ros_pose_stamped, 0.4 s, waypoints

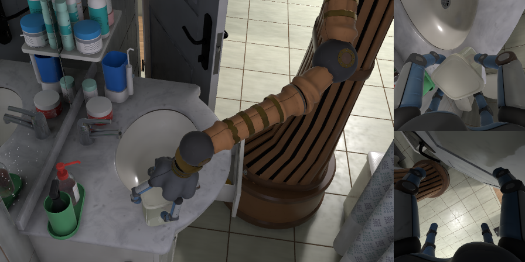R 410 -257 1204, 9 14 -99, 23 -97 -12, 195, tips 0 -110 179, 109 0 179, 0 109 179, -109 0 179. L 459 795 923, 32 -11 -94, -86 -45 -24, 107, tips 0 60 179, 56 0 180, 0 -66 179, -51 0 180. Camera 327 1469 1942, 5 -68 -73, -99 -13 6
right_pose: {position: {x: 0.4095, y: -0.2568, z: 1.2043}, orientation: {x: -0.990, y: -0.111, z: -0.052, w: 0.065}}
right_gripper: {position: 0.1954}
right_thumb: {thumb_x: 0.0000, thumb_y: -0.1096, thumb_z: 0.1789}
right_index: {index_x: 0.1094, index_y: -0.0001, index_z: 0.1790}
right_middle: {middle_x: 0.0000, middle_y: 0.1094, middle_z: 0.1790}
right_ring: {ring_x: -0.1094, ring_y: -0.0001, ring_z: 0.1790}
left_pose: {position: {x: 0.4589, y: 0.7950, z: 0.9232}, orientation: {x: -0.835, y: 0.523, z: -0.169, w: 0.038}}
left_gripper: {position: 0.1071}
left_thumb: {thumb_x: 0.0000, thumb_y: 0.0605, thumb_z: 0.1794}
left_index: {index_x: 0.0559, index_y: 0.0001, index_z: 0.1797}
left_middle: {middle_x: 0.0003, middle_y: -0.0662, middle_z: 0.1793}
left_ring: {ring_x: -0.0512, ring_y: -0.0002, ring_z: 0.1798}

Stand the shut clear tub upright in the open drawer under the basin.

right_pose: {position: {x: 0.4095, y: -0.2570, z: 1.2043}, orientation: {x: -0.990, y: -0.111, z: -0.053, w: 0.065}}
left_pose: {position: {x: 0.4592, y: 0.7947, z: 0.9233}, orientation: {x: -0.835, y: 0.523, z: -0.170, w: 0.039}}
left_gripper: {position: 0.0821}
left_thumb: {thumb_x: 0.0000, thumb_y: 0.0410, thumb_z: 0.1751}
left_index: {index_x: 0.0338, index_y: -0.0002, index_z: 0.1729}
left_middle: {middle_x: -0.0001, middle_y: -0.0454, middle_z: 0.1749}
left_ring: {ring_x: -0.0325, ring_y: -0.0002, ring_z: 0.1728}
